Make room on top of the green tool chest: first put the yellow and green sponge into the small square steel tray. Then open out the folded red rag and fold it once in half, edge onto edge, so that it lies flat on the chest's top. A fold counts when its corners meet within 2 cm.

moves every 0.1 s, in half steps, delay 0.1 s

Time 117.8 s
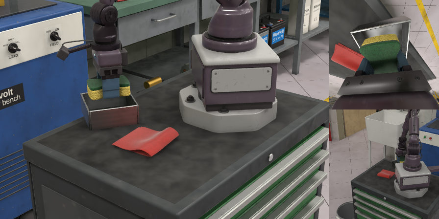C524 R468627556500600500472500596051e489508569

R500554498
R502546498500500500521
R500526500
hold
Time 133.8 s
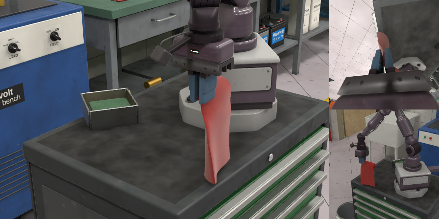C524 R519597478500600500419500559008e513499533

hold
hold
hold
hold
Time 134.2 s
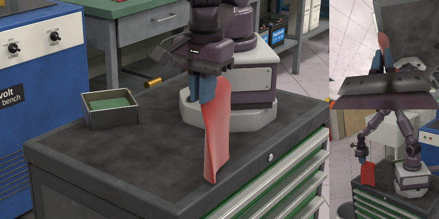C524 R519597478500600500419500559008e513499533

hold
hold
hold
hold
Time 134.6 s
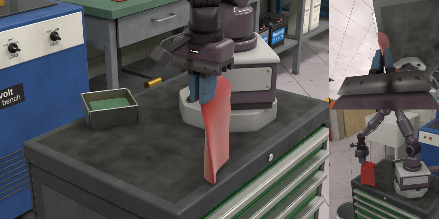C524 R519597478500600500419500559008e513499533

hold
R467502512
R435506524500502500500
R412514535500504500500
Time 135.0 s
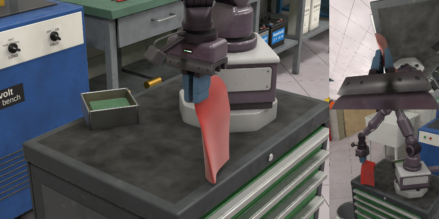C524 R514598479500600500420500559008e513498534

R398522541
R390536542500504500500
R390548542
R400560541500502502500
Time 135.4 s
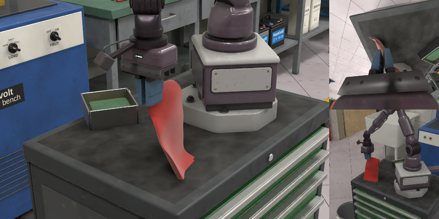C524 R492604488501600500421501562008e504500539

R410570536500504502500e436546502
R423578530
R437582524
R454582518
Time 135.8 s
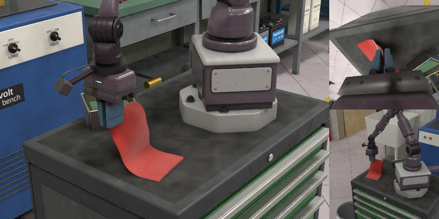C524 R474620496500600500422500563008e491510540

R469576512
R483564506500502502500
R490554503
R496538501
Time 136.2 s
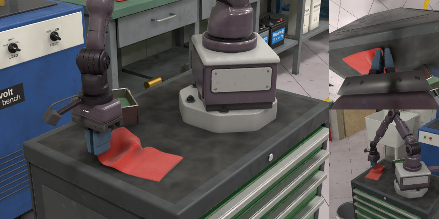C524 R467635499500600500423500563008e482522536

R498526500
R500512500500500500500
hold
R500500500
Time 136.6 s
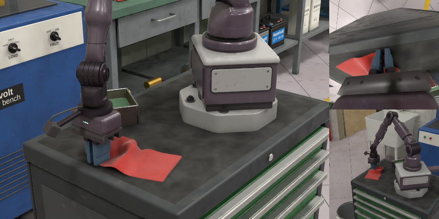C524 R467640499500600500423500563008e481526533

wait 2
R496490499500488500500
R490480497500476500500
R483476496500470500500
R481478496500466500500
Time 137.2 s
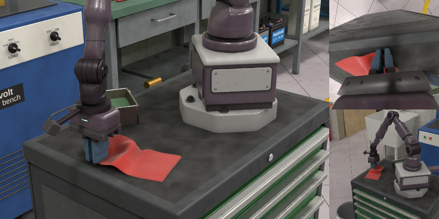C524 R466638499500600500417500556008e480525535

R480488499500464500500
R478498501500464500500
R478508503500466500500
R480516505500472500500
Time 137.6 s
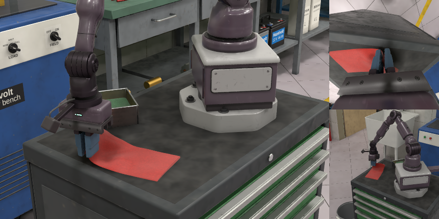C524 R462635499500600500406500533008e478526540

R487522506500480500500
R491520505500488502500
R495512505
R498504502500498500500
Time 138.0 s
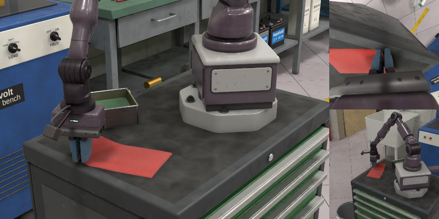C524 R458639500500600500402500517008e475530541

hold
hold
R500502500
R500506500
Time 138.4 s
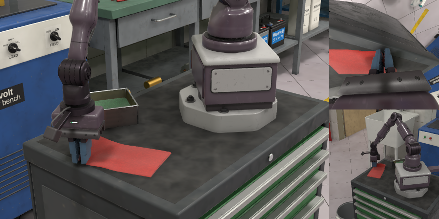C524 R458640500500600500401500516008e475531541

R500508500
R500506500500500500512
R502504498
R504502498500500500515
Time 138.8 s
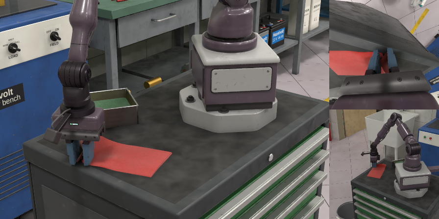C524 R458641500500600500401500517020e475532541

R504500498
R505500495498500500514
R507500495
R508500497500500500514
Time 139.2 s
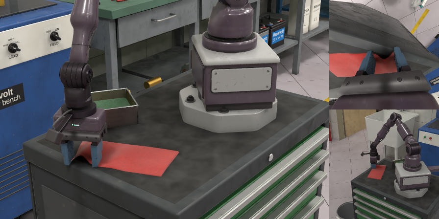C524 R459641499500600500401500517048e475532540

R506502497
R505500495500500500504
R506496497
R504492498
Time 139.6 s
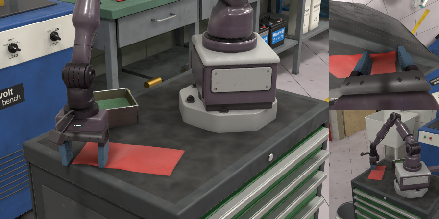C524 R460641498500600500401500517066e475531539

R500492500
R500496500
hold
hold
R500476500500514500500
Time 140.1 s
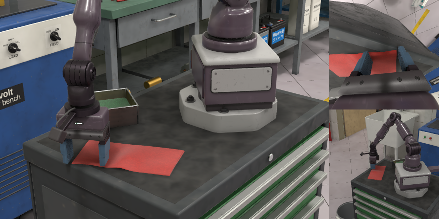C524 R461640498500600500401500517066e476530539

R500452502500530500500
R511450507500550500500e521456509
R524462511500568500500e528458500
R532480514500576500500
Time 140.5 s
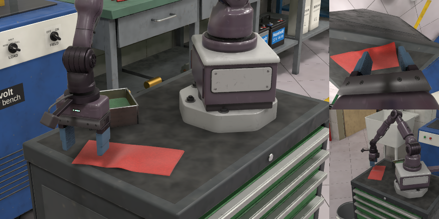C524 R462632499500600500407500538066e479524541

R534494516500578500500
R537498518500578500500
R538500517500578498500
R539500519500578498500
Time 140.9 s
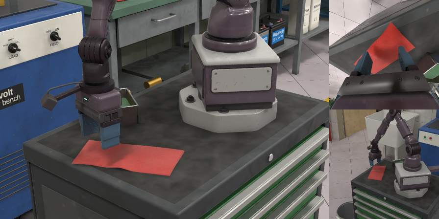C524 R469629502499600500444500583066e486516537

R539500519500578500500
R537500518500576500500
R534500516500572500500
R528500515502558500500
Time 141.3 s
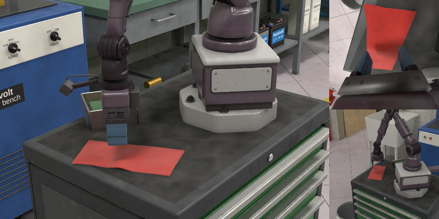C524 R478629506500600500499500600066e494512532

R522500511502542500500
R513500506500522498500
hold
R500500498500500500500
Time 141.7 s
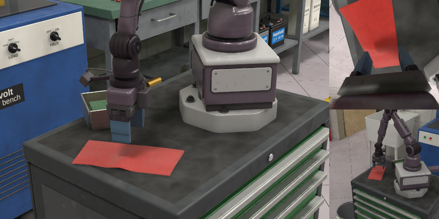C524 R482629508500600500532500595066e498510529

hold
hold
R505514511500490500500
R509528521500484500500
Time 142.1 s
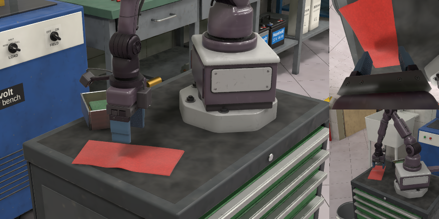C524 R482629508500600500532500595066e498510529

R506538517500488500500
R503540506
R500534500498498500500
R500526500498500500500
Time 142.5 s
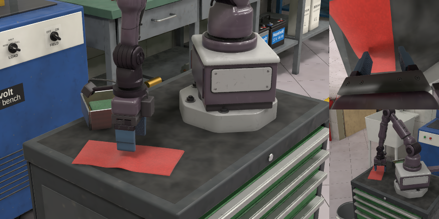C524 R484637511500600500524500597066e495515525

R500516500
R500510500
R500506500
R500504498500500500493
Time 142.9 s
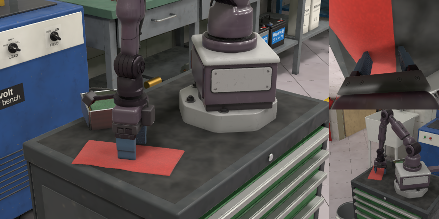C524 R484641511500600499524501597066e493519523

R499502496
R499502494500500500487
R499502492
R499502492500500500492
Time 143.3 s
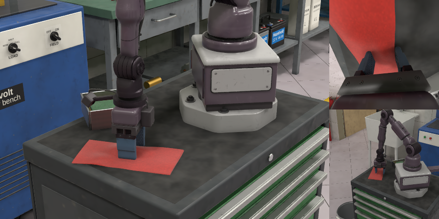C524 R483641510500600499524501597052e493519523

R499502492
R499502494
hold
hold
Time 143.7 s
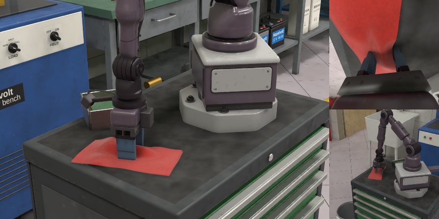C524 R483641509499600498524502597045e493519522

hold
R500502500502500500500
R500502500506500499507
hold
R502502502502500500505
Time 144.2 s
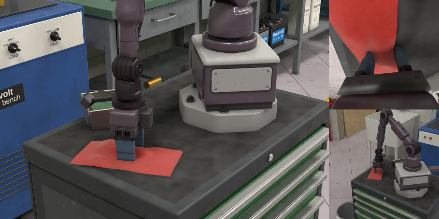C524 R483641508500600501524500597051e493519522

R502502504
R502502504502500498506
R501502506
R501502506
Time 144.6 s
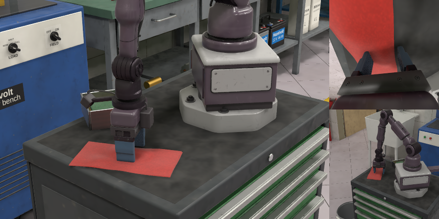C524 R483641509500600501525499597063e493519522

hold
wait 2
R500502500500500500494
R499502496500500500487
R499502494502500500500
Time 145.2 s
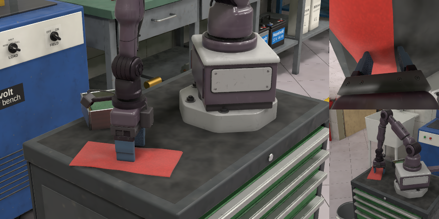C524 R483641509500600500525500597063e493519522

R499502492502500500492
R499502492
R499502494
R499502496
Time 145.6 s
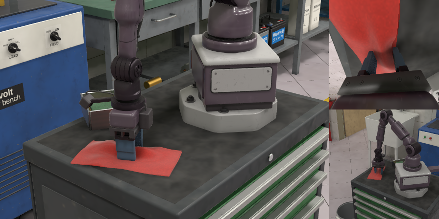C524 R483641508500600501525499597042e493519522

hold
hold
R500502502502500498507
R502502504501500496514
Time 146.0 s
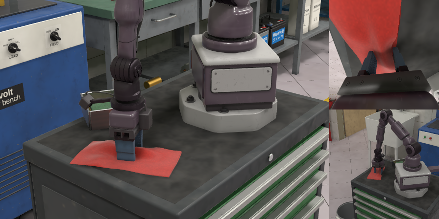C524 R483641507501600501525499597042e493519522

R503502506
R503502508500500498504
R503502508
hold
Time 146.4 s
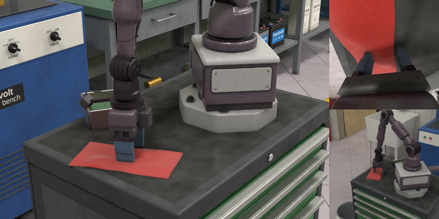C524 R483641508502600501525499597060e492519523

R501502504
R501502504502500500495
R500502500
R499502496502500498489
R499502494
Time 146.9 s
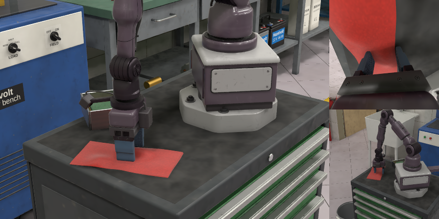C524 R483641508502600501525499597049e492519523

R499502494500500500493
R499502494
R499502494502500500500
hold
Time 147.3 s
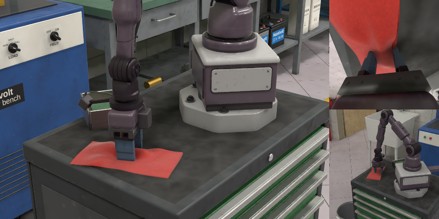C524 R483641507502600501525498597042e492520523

hold
hold
R502502504500500500509
R503502508500500500518
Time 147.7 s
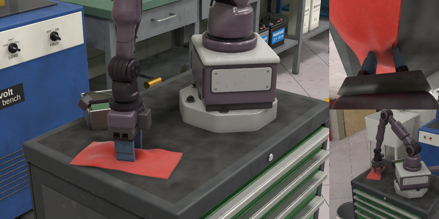C524 R483641507502600502525498597043e492520522

R503502510
R503502510500500500506
R503502510
R501500508500500502500
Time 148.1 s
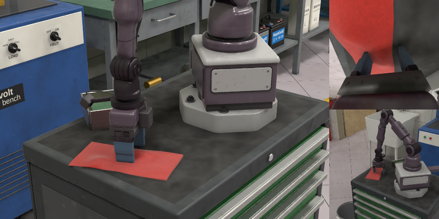C524 R483641509502600501525499597066e493519523

R495496509
R489494505
R484496502
R484500502
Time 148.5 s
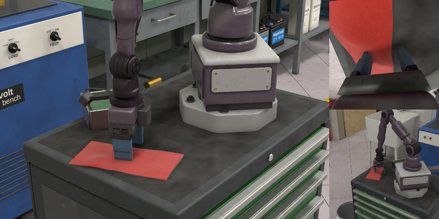C524 R482640510501600501525499597066e493519524

R490504501
R496508501500498500497
R498506498
R498502496500500500493
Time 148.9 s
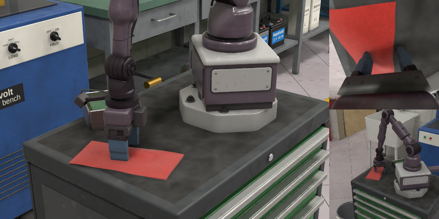C524 R480641510501600501524499597063e491520525

R497504494
R499502494502500500493
R501502494
R499502494502500500494
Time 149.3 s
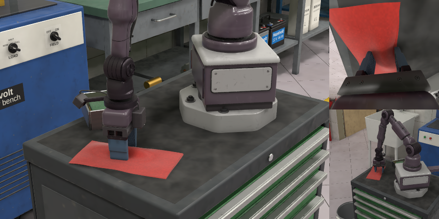C524 R479641509501600501524499597049e491520524

R499502492
R499502492
hold
hold
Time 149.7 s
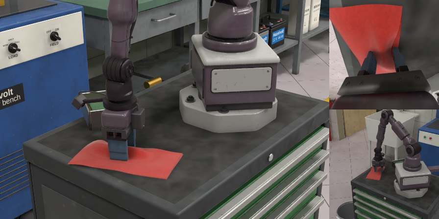C524 R479641508501600501524498597043e491520523

hold
R499502496502500500492
R499502492502500500490
R499504492502500500490
R499504490500500500490
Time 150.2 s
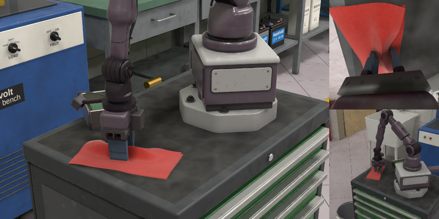C524 R479641507501600502524498597026e492520523

R499502492500500500494
R499502492500500500490e494504503
R499504492
R499502492500502500494
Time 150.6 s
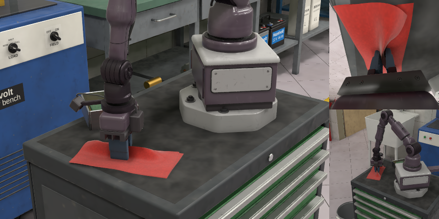C524 R478641505500600502524498597012e491521523

R499502494498502500494
R500502498496500501500
R500500500
hold
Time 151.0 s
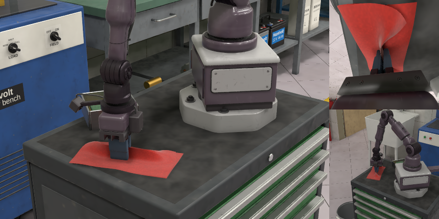C524 R478641504500600500524500597003e491521523

R500498500
R500496500
R499488496
R499478490
R496462482
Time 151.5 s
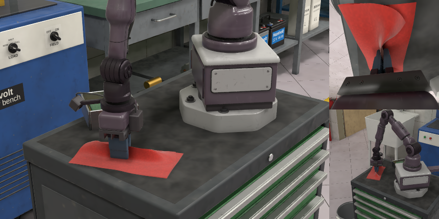C524 R478640504500600500524500597003e491520524

R495450478
R495450474
R493460475
R496476484
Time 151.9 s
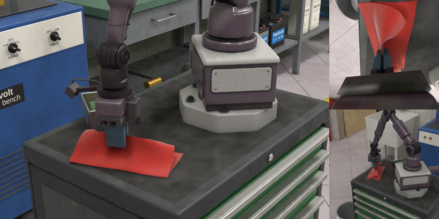C524 R477630499500600500524500597003e495514527

hold
hold
hold
hold
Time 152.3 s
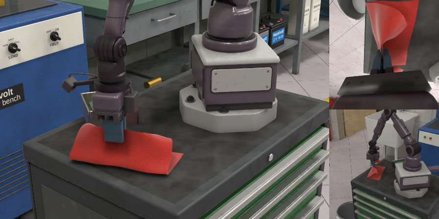C524 R476627497500600500524500597003e496513528

hold
hold
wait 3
R501482494500502500500
R502462488500506500500
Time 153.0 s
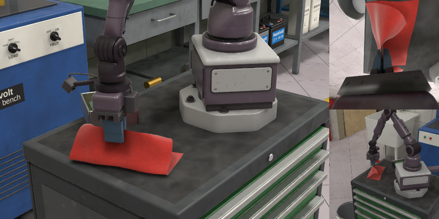C524 R477627497500600500525500597003e495513528

R503446479500512500500
R502440471500516500500
R502438466500522500500
R503440459500526500500
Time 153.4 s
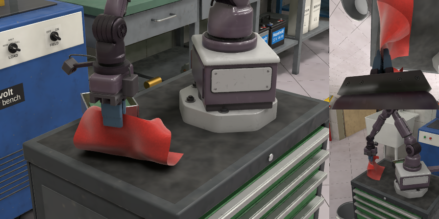C524 R477615492500600500534500594003e501507530

R500444454500532500500
R500452452500534500500
R498464456500532500500
R497474462500528500500
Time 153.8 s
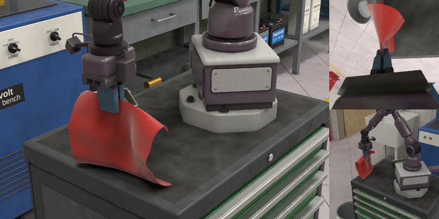C524 R477603482500600500555500583003e506504529

R499486478500516500500
hold
hold
hold
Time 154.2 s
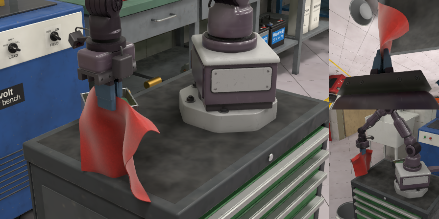C524 R477601478500600500563500577003e508504527

hold
hold
hold
hold
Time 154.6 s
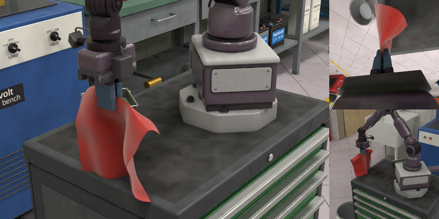C524 R477601478500600500563500577003e508504527

hold
hold
hold
hold
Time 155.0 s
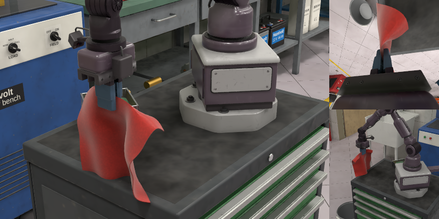C524 R477601478500600500563500577003e508504527

hold
hold
hold
hold
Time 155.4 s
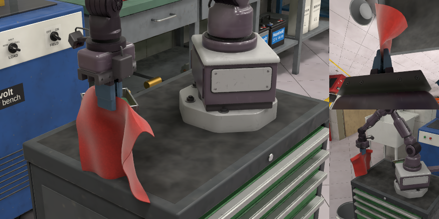C524 R477601478500600500563500577003e508504527

hold
hold
hold
hold
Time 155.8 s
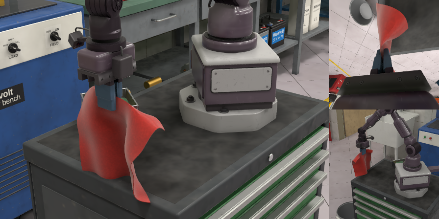C524 R477601478500600500563500577003e508504527

hold
hold
hold
hold
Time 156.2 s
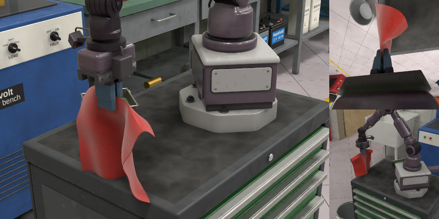C524 R477601478500600500563500577003e508504527

hold
hold
hold
hold
